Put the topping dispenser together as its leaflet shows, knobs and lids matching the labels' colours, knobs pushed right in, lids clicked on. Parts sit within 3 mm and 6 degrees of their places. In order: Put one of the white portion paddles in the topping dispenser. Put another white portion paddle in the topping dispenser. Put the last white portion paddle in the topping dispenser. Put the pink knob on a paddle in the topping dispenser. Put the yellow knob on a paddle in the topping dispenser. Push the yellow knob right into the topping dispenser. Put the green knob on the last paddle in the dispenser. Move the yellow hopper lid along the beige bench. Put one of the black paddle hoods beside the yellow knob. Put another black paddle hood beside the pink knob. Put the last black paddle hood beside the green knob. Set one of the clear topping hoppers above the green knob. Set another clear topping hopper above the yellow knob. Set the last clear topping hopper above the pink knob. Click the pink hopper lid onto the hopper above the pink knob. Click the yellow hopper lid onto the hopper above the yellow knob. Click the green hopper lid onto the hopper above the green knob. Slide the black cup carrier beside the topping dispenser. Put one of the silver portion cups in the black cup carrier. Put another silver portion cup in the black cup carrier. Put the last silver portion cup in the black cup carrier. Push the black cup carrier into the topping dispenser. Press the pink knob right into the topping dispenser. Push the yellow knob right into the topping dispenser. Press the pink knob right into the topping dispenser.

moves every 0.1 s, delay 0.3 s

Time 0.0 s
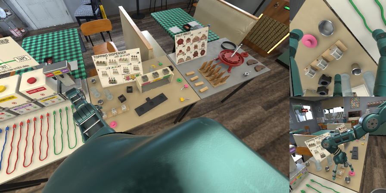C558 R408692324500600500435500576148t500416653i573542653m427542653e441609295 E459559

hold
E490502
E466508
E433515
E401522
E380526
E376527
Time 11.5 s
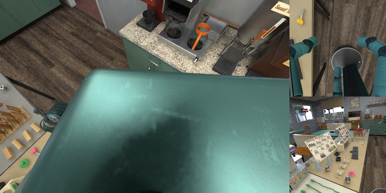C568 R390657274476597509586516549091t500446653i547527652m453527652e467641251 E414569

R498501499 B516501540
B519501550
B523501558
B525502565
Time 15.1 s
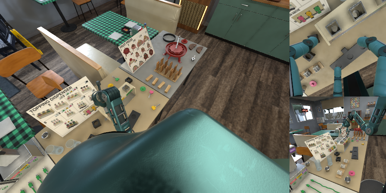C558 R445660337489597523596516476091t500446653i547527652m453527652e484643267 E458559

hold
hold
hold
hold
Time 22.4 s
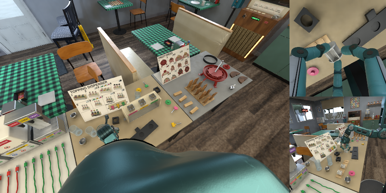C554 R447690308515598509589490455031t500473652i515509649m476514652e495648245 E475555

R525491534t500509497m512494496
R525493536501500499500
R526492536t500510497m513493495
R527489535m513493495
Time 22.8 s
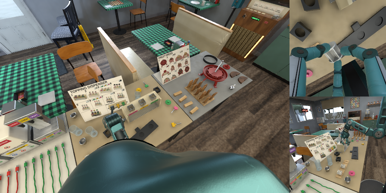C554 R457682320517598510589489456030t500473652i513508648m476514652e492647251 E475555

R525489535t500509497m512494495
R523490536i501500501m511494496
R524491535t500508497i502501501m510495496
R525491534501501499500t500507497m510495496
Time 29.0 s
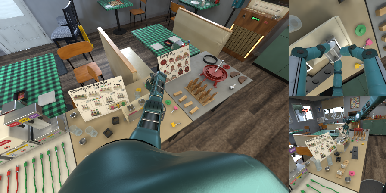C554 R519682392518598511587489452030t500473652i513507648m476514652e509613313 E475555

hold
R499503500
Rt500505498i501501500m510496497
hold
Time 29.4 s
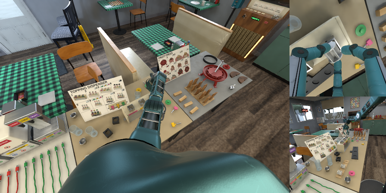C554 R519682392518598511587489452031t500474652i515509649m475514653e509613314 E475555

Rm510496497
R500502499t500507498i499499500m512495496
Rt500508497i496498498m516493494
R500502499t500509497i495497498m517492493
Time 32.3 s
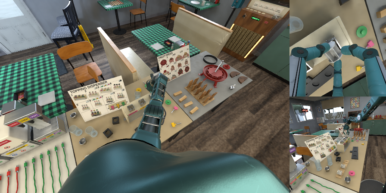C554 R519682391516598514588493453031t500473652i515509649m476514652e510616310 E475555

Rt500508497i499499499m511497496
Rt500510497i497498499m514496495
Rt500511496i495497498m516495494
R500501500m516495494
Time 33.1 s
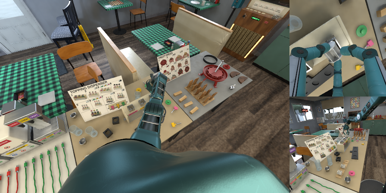C554 R519683391517598513588491453029t500473652i512507648m477514652e509616311 E475555

R499505501t500508497i502501501m512497496
R499505500m512497496
R499505500m512497496
R500504501m513497495
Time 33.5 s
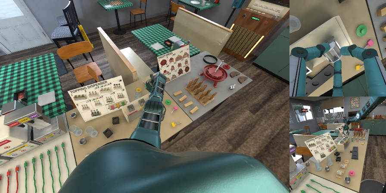C554 R519685391518598511587490452029t500473652i513507648m476514652e509614313 E475555

Rt500509497m513497495
R501501500i499500500m514496495
Rt500510497i499499499m514496495
R500500500m515496495
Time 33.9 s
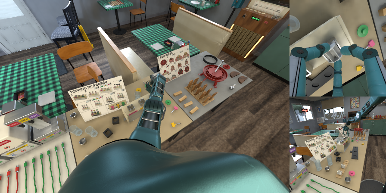C554 R519687391518598511587489452030t500473652i514508648m476514652e509612314 E475555

Rm514496495
Rt500507497m511497496
Rt500502499m504499499
Rt500499500i501501501m499500500
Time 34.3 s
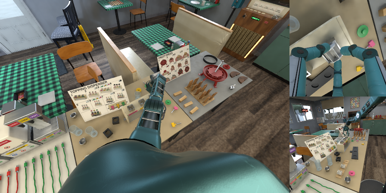C554 R519687391518598512587490452030t500473652i513507648m476514652e510612314 E475555

Rt500499500i502501501m499501500
Rt500498500i503502501m498501500
Rt500498500i503502500m498501500
Rt500495500i508505501m495503500
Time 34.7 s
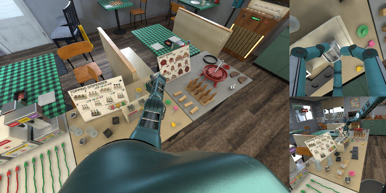C554 R519687391518598512587490452031t500472652i513507648m476514652e509612314 E475555

Rt500493500i513508503m494504500
Rt500495500i513508504m495503500
Ri510506503
Ri506503502
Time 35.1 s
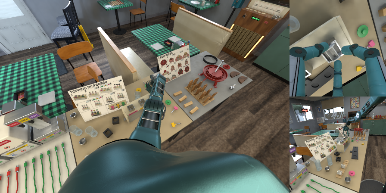C554 R519687391518598512587490452038t500469653i516509648m473516652e510612314 E475555

hold
Ri502501500
hold
hold
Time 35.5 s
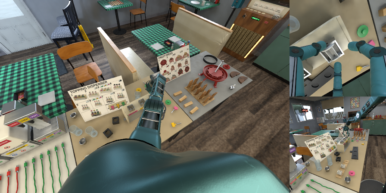C554 R519687391518598512587490452056t500464653i530518653m468518652e510612314 E475555

R500497500
R500494499t500499500i501501500m499500500
R498490496499500500500
R495486494t500498500i502501500
R488486488499499501500
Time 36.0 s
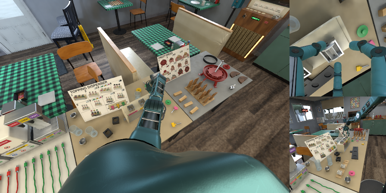C554 R519686391518598512587490452056t500464653i531518652m468518652e509612313 E475555

R482488481499499502500
R475492473498499502500
R470496468497499502500m499501500
R468497467497499503500
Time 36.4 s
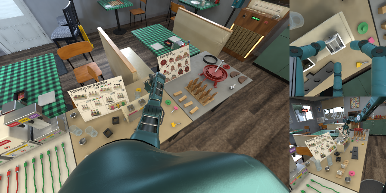C554 R515681387517598511588490453059t500462653i533519652m467519652e508618309 E475555

R469496466497499503500
R469497467498499503500
R469498468498499503500t500499500i501500500
R469498469497499503500
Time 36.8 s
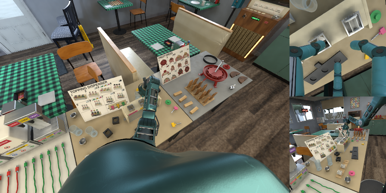C554 R503678374513599508589492454060t500462653i533519652m467519652e502630298 E475555

R469498469497499503500
R469499469497499504500
R470501468497499504500
R470504467497499504500
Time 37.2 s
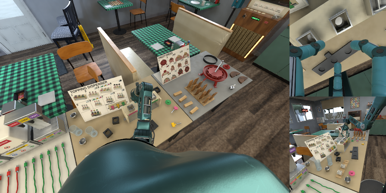C554 R489677360509599505590494456061t500461653i534519652m466519652e497637287 E475555

R470507466497499504500
R471510465497499504500
R473511465497499504500
R474511465497500505500
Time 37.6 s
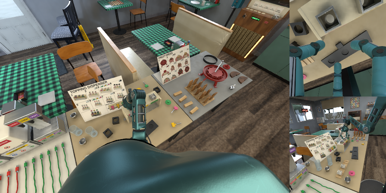C554 R476678346503600502591498458061t500461653i534520652m466519652e493642277 E475555

R475510465497500505500
R475511466497499504500
R473512466497499504500
R472512467497499505500
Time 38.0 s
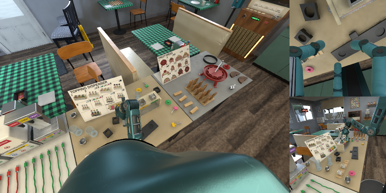C554 R463683329497600497591502458061t500461653i534520652m466519652e492646261 E475555

R471511467498499505500
R472510469498499505500
R473510470497500505500
R471512472497501505500
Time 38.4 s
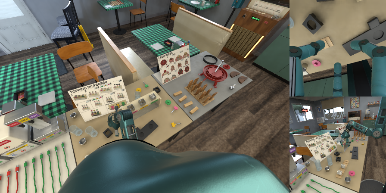C554 R450688314491599494591506460061t500461653i534520652m466519652e493647250 E475555

R470514473497501504500
R470516474497502504500
R470519474497502504500
R472520476498502504500
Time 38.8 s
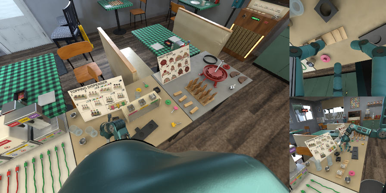C554 R439692303485598490591510459061t500461653i534520652m466519652e495648245 E475555

R475519479498503503500
R481519485498503502500
R486520491499502502500
R491519495500502501500
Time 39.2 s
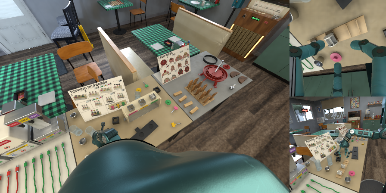C554 R427701292480597487589512456061t500461653i534520652m466519652e498647242 E475555

R495516497500502500500
R498511499
R499506500
R499503500
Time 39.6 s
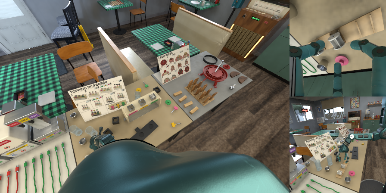C554 R421709288479597486587512453061t500461653i534520652m466519652e497647243 E475555

hold
hold
hold
R500503500
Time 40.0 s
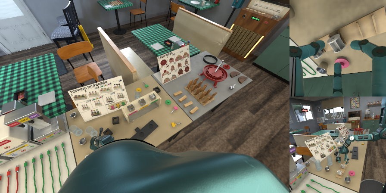C554 R421711288479597486587512452061t500461653i534520652m466519652e497648244 E475555

R500506501t500501500
R500509502
R500511502
R501513501i499499500m501500500
R501512500
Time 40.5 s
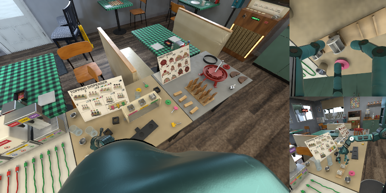C554 R421713288479597486587512452061t500461653i534520652m466519652e497648244 E475555

R500508500
R500505500
hold
R500501500
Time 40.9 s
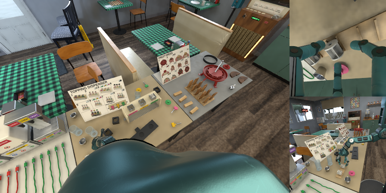C554 R421718288479597486587512452060t500462653i533519652m467519652e496648245 E475555

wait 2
Rt500503500i498499500m502499500
Rt500509500i493496500m507496500
Rt500512500i490494500m510494500
Rt500503499i496498499m504497499
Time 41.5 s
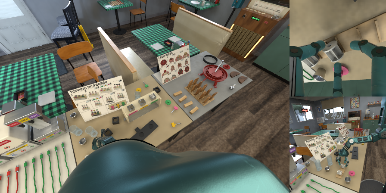C554 R421719289479597486587513452060t500462653i533519652m467519652e495648245 E475555

Rt500502500i499500500m501499500
Rt500501500i497498500m501500500
Rt500506499i495497499m505497499
Rt500509497i490494496m511494496
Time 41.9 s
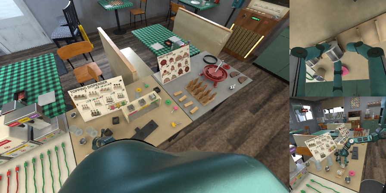C554 R421719289479597486587513452043t500470652i525515652m474515652e495648245 E475555

Rt500512496i487493495m515492494
hold
Rt500511496m514492495
hold
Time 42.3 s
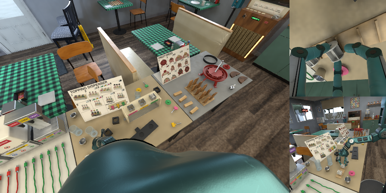C554 R421719289479597486587513452036t500473652i520511650m475514652e495648245 E475555

hold
R500498500
R500495500t500509497i501501501m512493495
R501491500i502501501
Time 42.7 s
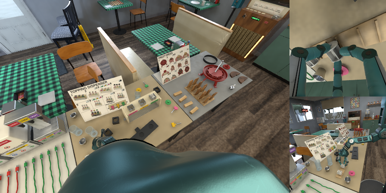C554 R421719289479597486587513452029t500473652i512507647m476514652e495648245 E475555

R502486501m511494496
R503480503t500508497i502501501
R505475506500499500500m510494496
R508470510500498500500i502501500
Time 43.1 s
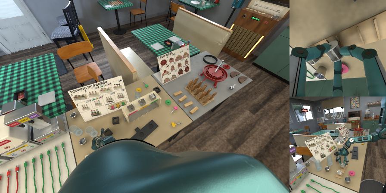C554 R421716289479597486587513452029t500473652i512507648m476514652e496648245 E475555

R511466515501497500500
R514466519501497499500
R515467521501497499500t500509497i499499500m512493496
R517471523t500510496i497498499m513492494
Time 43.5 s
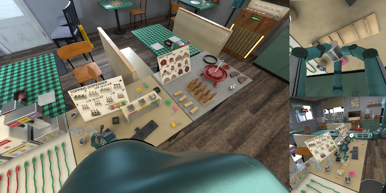C554 R424705292479597486588513454031t500473652i514508648m476514652e497648244 E475555

R519475524500499500500t500511496
R521479527
R522484531501500500500t500510497m512493495
R523486533i501500500
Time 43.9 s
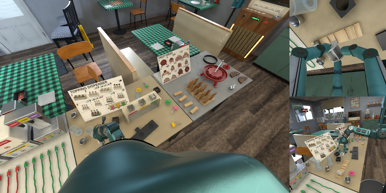C554 R431691301479597487589513457030t500473652i513508648m476514652e495648246 E475555

R524488532500501499500
R525488533500501500500t500509497i502501501m510494496
R525488534501501500500t500508497i503502501m509494496
R525489534t500507497i503502502m509495497
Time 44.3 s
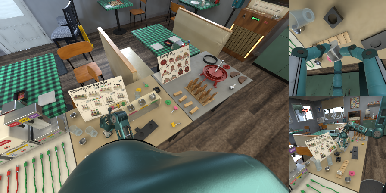C554 R441684314479597488589515457029t500473652i512507647m476514652e492647253 E475555

R524490534501501500500m508495497
R524493535501501500500m509494496
R523495537501501499500t500509497i498499499m511493496
R522496539501501499500m512493495
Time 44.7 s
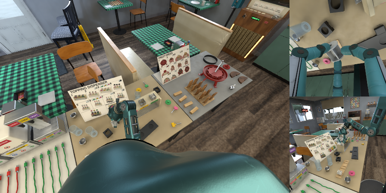C554 R451679329478597489589515456032t500473652i515509649m476514652e491646264 E475555

R521498539502502500500t500510496i497498498
R523500537
R523502534502501500500t500509497
R521503529
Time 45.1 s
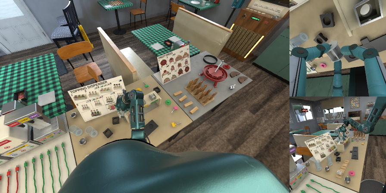C554 R461677345478597491588516455031t500473652i514508648m476514652e492642277 E475555

R519505523502501499500t500510497m513492495
R515506516m512492495
R510506510
R506504505t500509497i501500501m511493496
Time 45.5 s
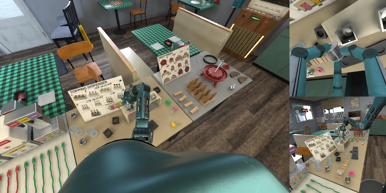C554 R470678359477597493587517454029t500473652i513507647m476514652e496636289 E475555

R503503502t500508497i502501501m510493496
R501502501m509494496
Rt500507497i502501501
Ri502501501m509494497
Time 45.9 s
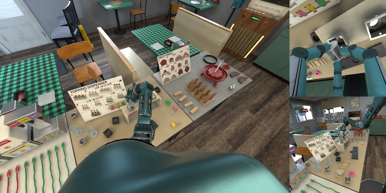C554 R475681363478597494587517453030t500473652i513507648m476514652e498634293 E475555

Rm509494497
R500500500t500509497i499499500m511493496
R500502500i497498499m512492495
R500504500500500501500t500510497m513492495
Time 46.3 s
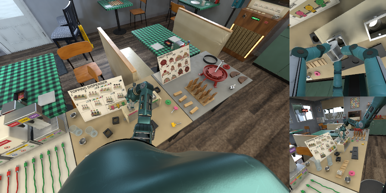C554 R475681363478597494587517453032t500473652i515509649m476514652e498634293 E475555

R500505500t500509497m512492495
R501505500i501500500m511493496
R501504500t500507497i503502500m509494496
R501503500t500506498i504502501m508495497
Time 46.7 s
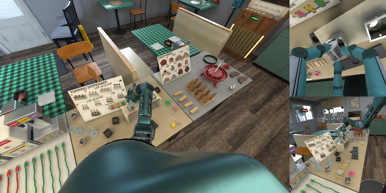C554 R475682364477597494587517453029t500473652i513507648m476514652e498634293 E475555

R501502499i504502501m507495497
R501502499t500508497i500500501m509494496
R500502499499500499500t500510496i497498499m512492495
R500502500498500499500t500511496i495497498m513492494
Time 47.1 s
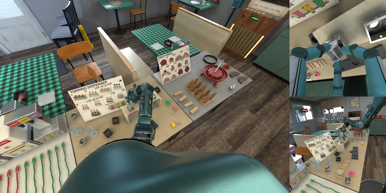C554 R475684364477597494587517453032t500473652i515509649m476514652e498634293 E475555

R500502501497500499500t500510496
R500502501498500498500i499499499m512492495
R500502500
Rt500509497i502501501m511493496
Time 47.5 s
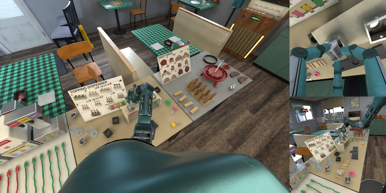C554 R475685364478597492587516453030t500473652i513507648m476514652e498633293 E475555

hold
hold
R500500500499499500500i499500500m511492495
R500501500
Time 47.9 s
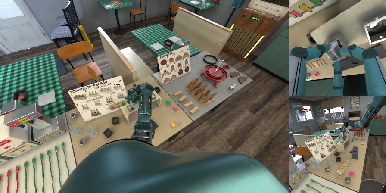C554 R475685364480598491587514453030t500473652i513507648m476514652e498633294 E475555

R500503501498500499500i501500500m511493495
R499504501m510493495
R499504501499500499500t500508498m510493496
R500504500499500499500t500508497m510493496
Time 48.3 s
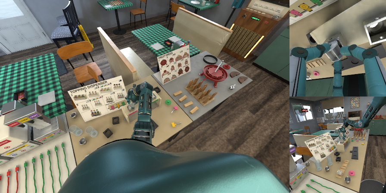C554 R475686364480597490587513453030t500473652i513507648m476514652e498632295 E475555

R500504500t500509497m510493496
R500505500m510493496
R500504501m510493496
R500503501m510493496
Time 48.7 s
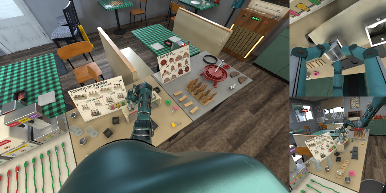C554 R475687364481597488587511453031t500473652i514508648m476514652e497631297 E475555

Rm510493496
Rm509493496
Rm509493496
Rt500508497m509493496
